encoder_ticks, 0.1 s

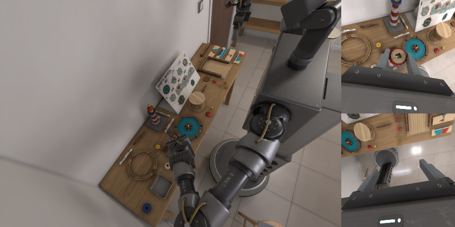R joints 157 52 -125 137 -77 41 167, 340 -348 503, 0 0 -100, 0 -100 0, 110. L joints 82 81 -109 136 -24 -25 -93, 432 316 263, 56 -41 -72, -59 -81 0, 43. Torso joints 880. Base. Camera 166 597 1118, 36 -41 -84, -87 -48 -14
3834,2645,621,3611,1166,2510,3948,110,2981,2968,805,3599,1776,1758,990,43,880,0,0,2048

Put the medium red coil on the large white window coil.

3835,2645,622,3613,1167,2511,3950,110,2970,2945,805,3584,1789,1748,990,33,880,0,0,2048
